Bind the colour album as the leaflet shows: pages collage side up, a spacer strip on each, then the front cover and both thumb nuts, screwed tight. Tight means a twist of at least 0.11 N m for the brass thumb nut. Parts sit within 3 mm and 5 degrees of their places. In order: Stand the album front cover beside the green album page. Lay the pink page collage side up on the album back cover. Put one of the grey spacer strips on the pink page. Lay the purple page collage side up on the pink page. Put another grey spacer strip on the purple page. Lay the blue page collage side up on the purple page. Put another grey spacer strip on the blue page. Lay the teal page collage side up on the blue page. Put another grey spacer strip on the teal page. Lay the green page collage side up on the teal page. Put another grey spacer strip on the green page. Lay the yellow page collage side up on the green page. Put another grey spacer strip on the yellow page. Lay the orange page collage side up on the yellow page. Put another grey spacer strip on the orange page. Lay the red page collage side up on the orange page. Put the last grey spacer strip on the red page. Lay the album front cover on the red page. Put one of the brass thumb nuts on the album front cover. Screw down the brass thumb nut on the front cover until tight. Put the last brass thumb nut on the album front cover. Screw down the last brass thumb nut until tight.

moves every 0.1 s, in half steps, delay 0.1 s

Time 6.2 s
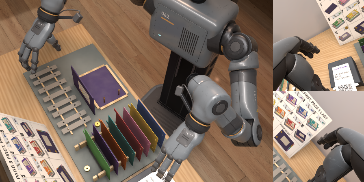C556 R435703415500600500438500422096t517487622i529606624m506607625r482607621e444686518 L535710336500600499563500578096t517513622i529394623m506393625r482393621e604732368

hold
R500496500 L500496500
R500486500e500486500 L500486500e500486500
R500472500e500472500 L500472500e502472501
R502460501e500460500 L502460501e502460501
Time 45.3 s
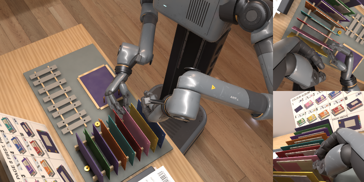C556 R502746395541550423413495451000t516541623i524553625m506553624r487549621e527730530 L519711386470536588505408539005t517464624i524442624m506442624r486442621e623693371

R502474501e477502503
R503470499e480502503
R501468498e485502498
R497468501t506530485m500490495r501493496e487502499
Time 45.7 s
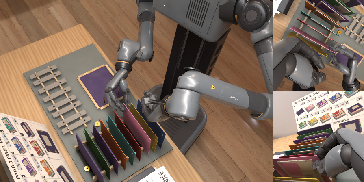C556 R502741395541550423413495451000t516541623i524553625m506553624r487549621e524731530 L519711386470536588505408539005t517464624i524442624m506442624r486442621e623693371

R495470509e485500506
R489474519r500496498e483494518
R476482539e468486540
R462490554e459476560
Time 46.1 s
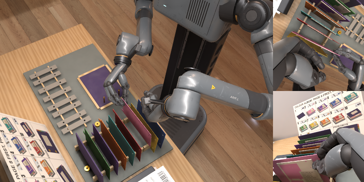C556 R500735398541550423413495451000t517541623i524553625m506553624r487547620e521730531 L519711386470536588505408539005t517464624i524442624m506442624r486442621e623693371

R454496566e461466570
R450500573e466456573
R449500574e469448575
R449500574e472440574
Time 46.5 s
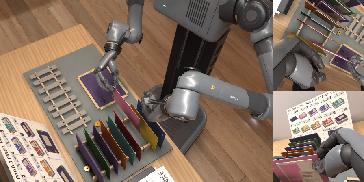C556 R488734414541550423413495451000t517541623i524553625m506553624r487547620e511720550 L519711386470536588505408539005t517464624i524442624m506442624r486442621e623693371

R450500573e472434569
R451500571e473430563
R452500572501500498500e476426558
R457502563504500493500e472426549
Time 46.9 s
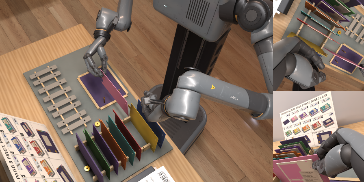C556 R479734428541550424413496450000t517541623i524553625m506553624r487547620e506709561 L519711386470536588505408539005t517464624i524442624m506442624r486442621e623693371

R466502548510502487500e460434535
R473504531514502483500e447438521
R477506519517502478500
R479506513520502472500
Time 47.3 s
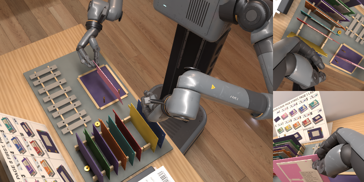C556 R472735438547551428413512452000t517541623i524553625m506553624r487547620e494691569 L519711386470536588505408539005t517464624i524442624m506442624r486442621e623693371

R481506512520502472500i498479490
R481504512522502473500
R480506514522500473500
R480506514520500472500
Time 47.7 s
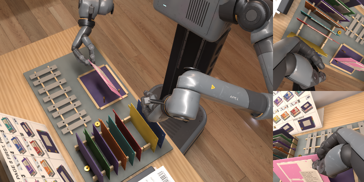C556 R468736441556551434417534456000t517541623i524553625m506553624r487547620e482679568 L519711386470536588505408539005t517464624i524442624m506442624r486442621e623693371

R481506512520502472500
R481506512521502475500e441396446
R482506511520502477500e453406441
R485506510517502478500e464426443
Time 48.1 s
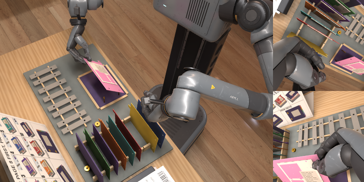C556 R464737444566548442427558464000t517541623i524553625m506553624r487547620e465651555 L519712386470536588505408539005t517464624i524442624m506442624r486442621e623693371

R485508510517502478500e473454455
R484508512519500474500e479474465
R483508513519500474500e486500480
R484506507518502476500e491528500
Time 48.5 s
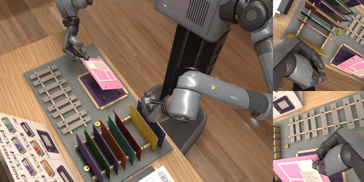C556 R461739446573543447437572472000t517542623i524553625m506553624r487547620e461645548 L519712386470536588505408539005t517464624i524442624m506442624r486442621e623693371

R487510506517502478500e494548510
R493516505518500476500
R495524504519500474500
R497528501520502472500
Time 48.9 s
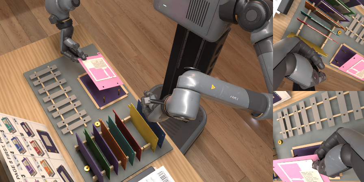C556 R459742448580535452453587485000t517542623i524553625m506553624r487547620e459659550 L519711386470536588505408539005t517464624i524442624m506442624r486442621e623693371

R498532499520502472500
R499532497520500472500
R501532498520500472500
R500530500521502475500
